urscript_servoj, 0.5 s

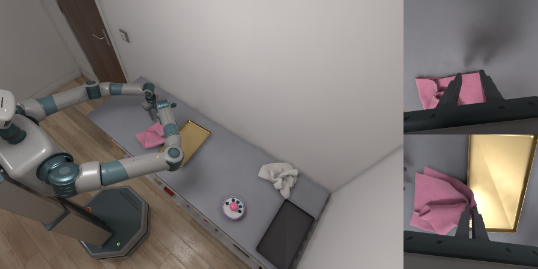R joints 71 31 -78 90 -107 91 60, 647 -165 116, 0 1 -100, -4 -100 -1, 6. L joints 69 11 -78 63 -111 89 131, 703 46 65, -4 0 -100, 99 -16 -4, 46. Torso joints 786. Base. Camera 171 -857 1283, 42 37 -83, 64 -77 -1
servoj([1.2317, 0.5412, -1.3698, 1.5790, -1.8603, 1.5875, 1.0455]) # right
rq_move(242) # right
servoj([1.1998, 0.1874, -1.3541, 1.1015, -1.9321, 1.5472, 2.2877]) # left
rq_move(163) # left
set_torso([0.786])
set_base([0.000, 0.000, 0.0000])

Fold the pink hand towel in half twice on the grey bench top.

servoj([1.2318, 0.5416, -1.3697, 1.5799, -1.8603, 1.5878, 1.0459]) # right
rq_move(246) # right
servoj([1.1675, 0.1185, -1.3741, 0.9955, -1.9635, 1.4857, 2.2669]) # left
set_base([0.000, 0.000, -0.0001])
